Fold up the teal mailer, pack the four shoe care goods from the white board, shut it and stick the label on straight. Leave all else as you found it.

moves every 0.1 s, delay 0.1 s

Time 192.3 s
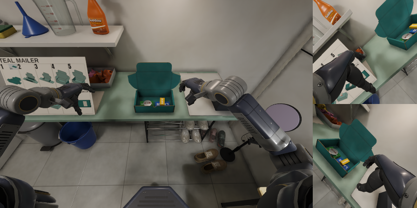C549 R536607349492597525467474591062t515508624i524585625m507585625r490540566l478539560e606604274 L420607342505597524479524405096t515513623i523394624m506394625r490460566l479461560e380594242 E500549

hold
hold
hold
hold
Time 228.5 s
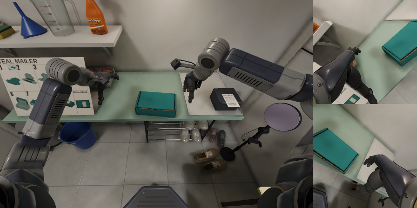C549 R537603348498598479503521598075t515502624i523592626m506592625r490541566l478539559e604556291 L444606356503600509474509404096t515536606i521370607m504369608r488370605l469375583e398605278 E500549

hold
B502498500
B509490501
B519479502
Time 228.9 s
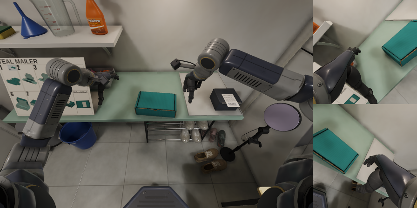C549 R537603348499598479503521598075t515502624i523592626m506592625r490541566l478539559e605557291 L444606356503600509474509404096t515536606i521370607m504369608r488370605l469375583e398605278 E500549

B527471502
B527470502
L502499500500500501500 B520478501
B509490501
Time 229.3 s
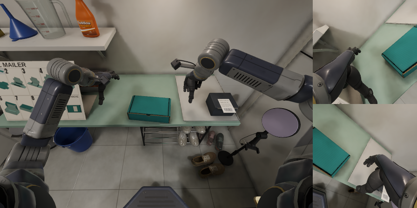C549 R537603348499598479503521598075t515502624i523592626m506592625r490541566l478539559e606557293 L444606357503600509474509404096t515536606i521370607m504369608r488370605l469375583e400605280 E500549

hold
hold
hold
hold
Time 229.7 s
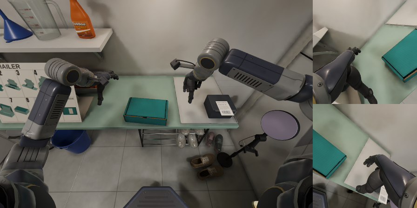C549 R537603347499598480503520598075t515502624i523592626m506592625r490541566l478539559e605557292 L444606356502600509474509404096t515536606i521370607m504369608r488369605l469375583e398605278 E500549

L503501502
hold
hold
hold
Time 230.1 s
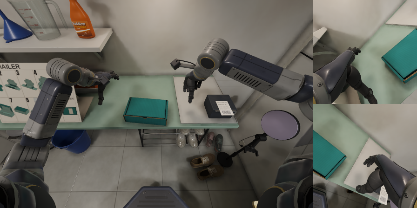C550 R537603348499598479503521598075t515502624i523592626m506592625r490541566l478539559e604557291 L444606356502600509473509404096t515536606i521370607m504369608r488369605l469375583e398605278 E500549

hold
R507499497499492499500t500505500i500497500m500496500 L523503494499497500500
R513499494498485499500t500513500i500489500m500488500 L546506490497495501500
R516498493497483499500i500489500m500488500 L555507489496494501500
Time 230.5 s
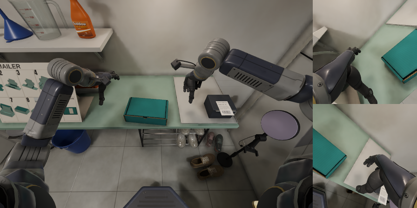C549 R538603347500598478499522598074t515502624i523591626m506592625r490541566l478539559e606557290 L448607355502600508475508403096t515536606i521370607m504369608r488369605l469375583e400605279 E500549

R515498493497482499500t500512500i500489500m500488500 L554507491496494501500e524494528
R514498494497482498500t500510500i500488500m500488500 L551507492497494500500e526492527
R514498494497482498500t500509500i500489500m500489500 L548509492497495500500
R514498494497482498500t500507500i500495500m500495500 L540517493497496500500
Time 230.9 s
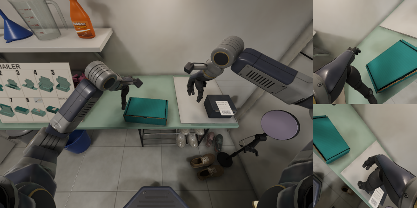C549 R544603345507597476477525594048t515516624i523579626m506578625r490541566l478539559e609559286 L468610352500600503483503402096t515536606i521370607m504369608r488369605l469375583e410603291 E500549

R515499495497482499500t500502500i500496500m500497500e505503494 L531526495
R515499495497483499500t500498500i500499500m500499500e505502494 L518531497500499500500
R513499493498482498500t500505499i500494499m500496499r500500499l501500499e503503496 L506531498
R512499493498482498500t500502500i500499500m500499500r499500500l501500500e502503497 L500531499
